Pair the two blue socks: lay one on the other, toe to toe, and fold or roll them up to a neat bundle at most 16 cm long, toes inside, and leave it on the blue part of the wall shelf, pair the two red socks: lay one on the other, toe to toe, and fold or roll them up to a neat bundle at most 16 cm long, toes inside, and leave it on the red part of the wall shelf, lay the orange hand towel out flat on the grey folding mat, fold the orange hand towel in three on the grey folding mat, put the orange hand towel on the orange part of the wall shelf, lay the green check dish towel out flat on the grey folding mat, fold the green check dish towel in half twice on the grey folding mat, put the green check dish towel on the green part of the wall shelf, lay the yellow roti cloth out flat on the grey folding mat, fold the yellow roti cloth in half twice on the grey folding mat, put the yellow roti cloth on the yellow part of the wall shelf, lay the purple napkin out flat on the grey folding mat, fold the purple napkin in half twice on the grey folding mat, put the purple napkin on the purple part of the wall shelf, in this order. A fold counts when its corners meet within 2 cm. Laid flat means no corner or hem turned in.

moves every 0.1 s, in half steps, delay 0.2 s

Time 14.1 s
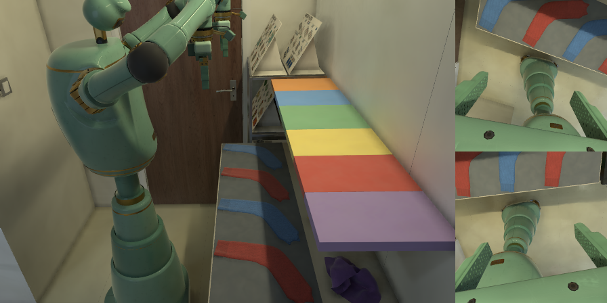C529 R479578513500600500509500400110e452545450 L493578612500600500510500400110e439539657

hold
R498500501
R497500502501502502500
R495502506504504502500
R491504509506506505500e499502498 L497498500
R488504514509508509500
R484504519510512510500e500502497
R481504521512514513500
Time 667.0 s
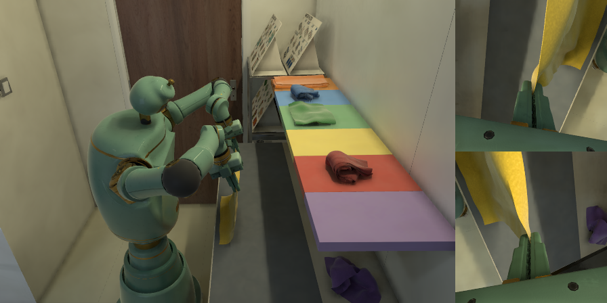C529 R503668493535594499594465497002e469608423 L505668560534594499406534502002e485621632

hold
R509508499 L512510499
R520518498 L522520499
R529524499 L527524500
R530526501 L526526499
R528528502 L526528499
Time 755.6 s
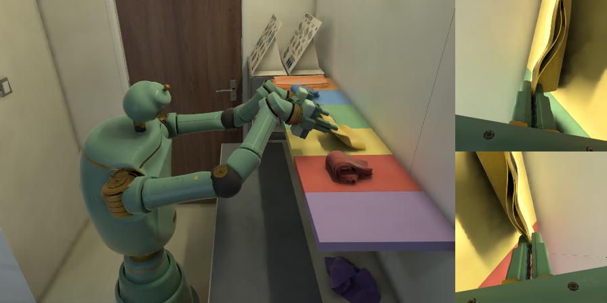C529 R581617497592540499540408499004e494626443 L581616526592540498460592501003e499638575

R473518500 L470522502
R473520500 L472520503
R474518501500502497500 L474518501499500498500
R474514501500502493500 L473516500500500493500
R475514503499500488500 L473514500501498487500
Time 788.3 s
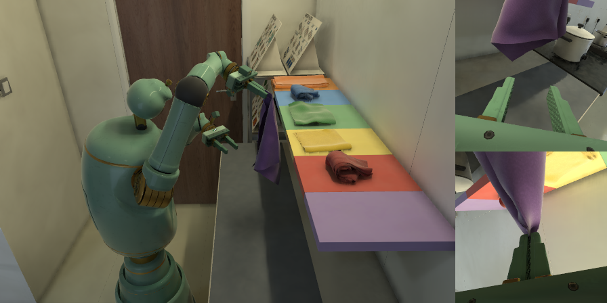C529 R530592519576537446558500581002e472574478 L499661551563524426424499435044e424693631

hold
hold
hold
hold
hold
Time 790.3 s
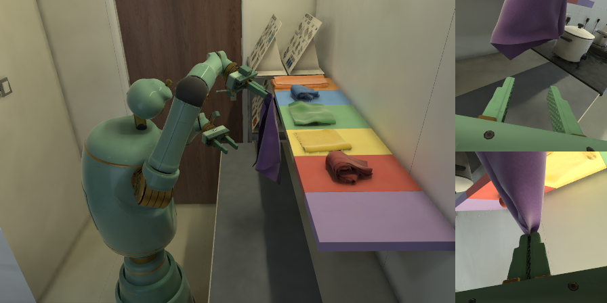C529 R530592519576537446558500581002e472574478 L499661551563524426424499435044e424693631

hold
hold
hold
hold
hold
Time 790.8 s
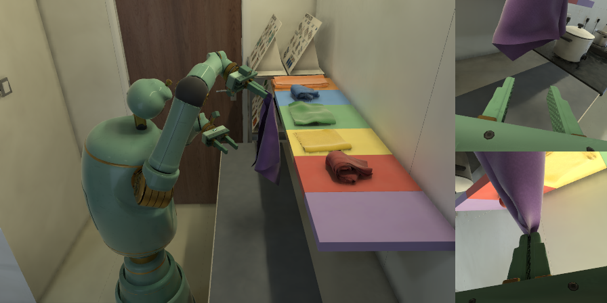C529 R530592519576537446558500581002e472574478 L499661551563524426424499435044e424693631

hold
hold
hold
hold
hold
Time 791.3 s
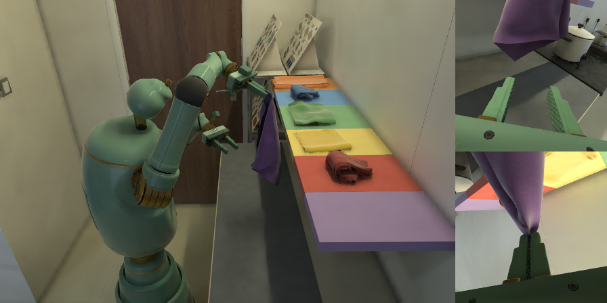C529 R530592519576537446558500581002e472574478 L499661551563524426424499435044e424693631

hold
hold
hold
hold
R500502500508506497500
R499504498514510492500
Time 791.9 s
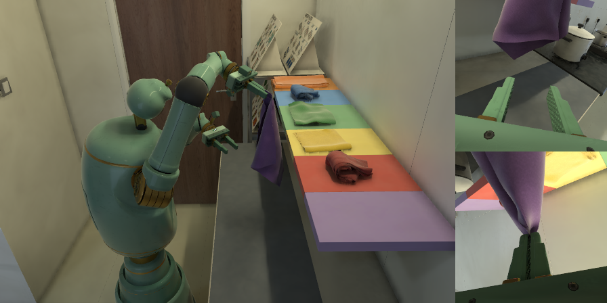C529 R530592518575537446559499581002e472574478 L499661551563524426424499435044e424693631

R499504498519510492500
R499504498520512490500
R499506498520512490500
R497506500520512490500
R497506500523514491500
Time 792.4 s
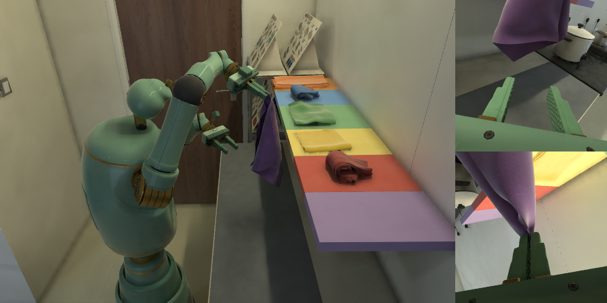C529 R530594518573541444566479572002e470573479 L499661551563524426424499435044e424693631

R499506498525514490500
R499506498523514488500
R499508498523516488500
R497508500526516489500e502502499
R498508501528514487500
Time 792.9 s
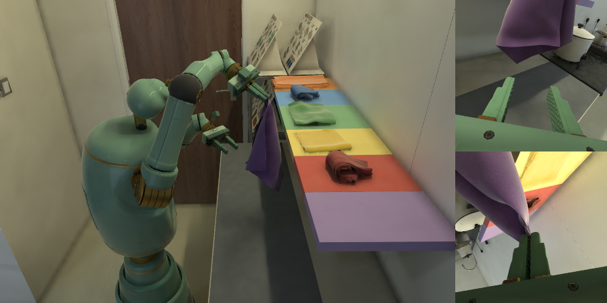C529 R529596518569546444572457554002e467572481 L499661551563524426424499435044e424693631

R500508500525514487500e505502497
R499506498525516487500e508502497
R497506500526516489500e509502496
R497506500526516489500e510502493
R499508498526516489500
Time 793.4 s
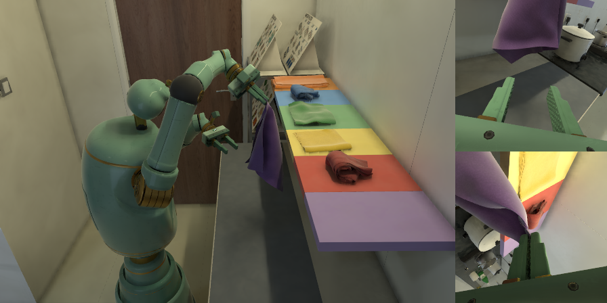C529 R529598518567551446572439532002e469573479 L499661551563524426424499435044e425693631

R499508498526516489500e504500492
R499506498525516487500e509502489
R499508498525514487500
R497506500526514489500e505500489
R497504500525514490500
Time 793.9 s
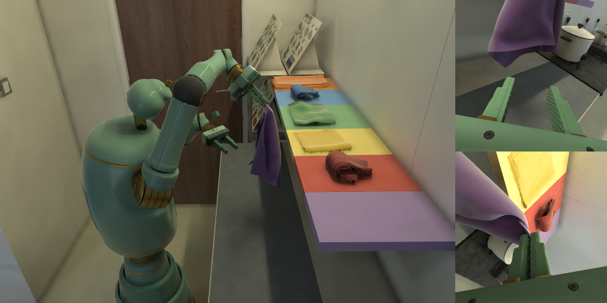C529 R529601518566556450567426505002e471573477 L499661551563524426424499435044e425693631

R498504501522514489500e510502490
R500504500522514489500
R500506500520512490500e509502489
R500506500519512492500
R500506500519512492500e509504491
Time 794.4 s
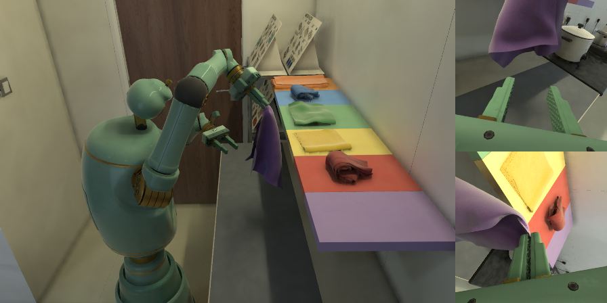C529 R529602518566560454558421480002e473573474 L499661551563524426424499435044e424693631

R500504500517510493500
R500502500509504496500
hold
hold
hold
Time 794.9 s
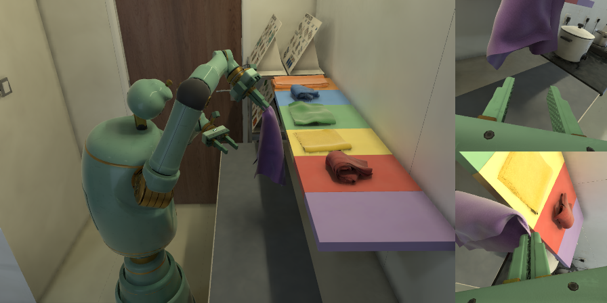C529 R529603518566561456552421467002e474574473 L499661551563524426424499435044e425693631

hold
hold
hold
hold
hold
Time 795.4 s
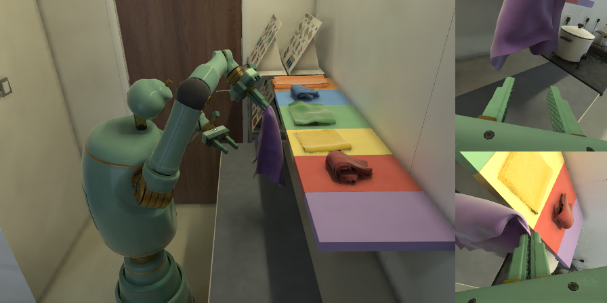C529 R529603518566561456552421467002e474574473 L499661551563524426424499435044e425693631

hold
hold
hold
hold
hold
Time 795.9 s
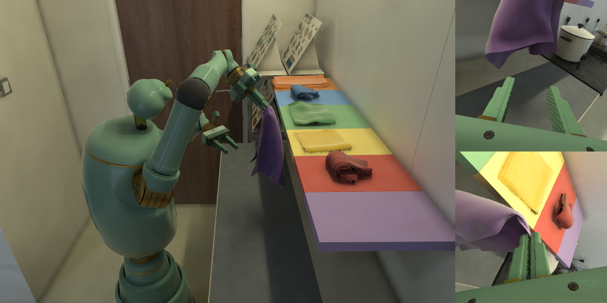C529 R529603518566561456552421467002e474574473 L499661551563524426424499435044e425693631

hold
hold
hold
R499500498502502499500
hold
